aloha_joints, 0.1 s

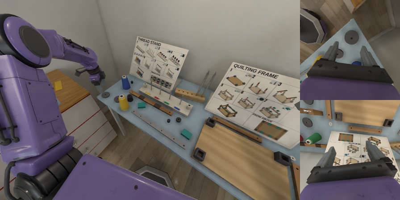R joints 150 60 45 78 65 132 141, 491 -462 1061, 0 0 -100, 0 100 0, 94. L joints 148 19 -23 89 16 -65 -76, 494 484 880, 1 -3 -100, 91 42 -1, 68. Torso joints 629. Base. Camera 124 25 1341, 61 21 -77, 32 -95 0
[2.581, 0.338, -0.403, 1.545, 0.280, -1.128, -1.330, 0.73, 2.612, 1.055, 0.782, 1.361, 1.129, 2.309, 2.460, 1.00, 0.629, 0.000, 0.000, 0.000]

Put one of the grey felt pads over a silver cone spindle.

[2.533, 0.340, -0.403, 1.543, 0.250, -1.067, -1.349, 0.73, 2.614, 1.056, 0.781, 1.362, 1.128, 2.310, 2.459, 1.00, 0.630, 0.000, 0.000, 0.000]
